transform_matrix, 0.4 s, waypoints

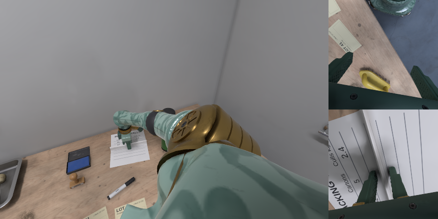R 427 -565 13, -1 -1 -100, -53 85 0, 24. L 348 -25 212, 0 0 -100, 0 100 0, 110. Camera 52 -83 687, 25 -77 -58, -95 -31 0
right matrix: -0.851 -0.525 -0.011 0.427 -0.525 0.851 -0.007 -0.565 0.013 0.000 -1.000 0.013; gripper: 0.024
left matrix: -1.000 -0.001 -0.001 0.348 -0.001 1.000 0.000 -0.025 0.001 0.000 -1.000 0.212; gripper: 0.110

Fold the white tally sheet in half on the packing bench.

right matrix: -0.850 -0.526 -0.016 0.426 -0.526 0.850 -0.016 -0.564 0.022 -0.005 -1.000 0.011; gripper: 0.007
left matrix: -1.000 -0.001 0.000 0.348 -0.001 1.000 0.000 -0.026 0.000 0.000 -1.000 0.212
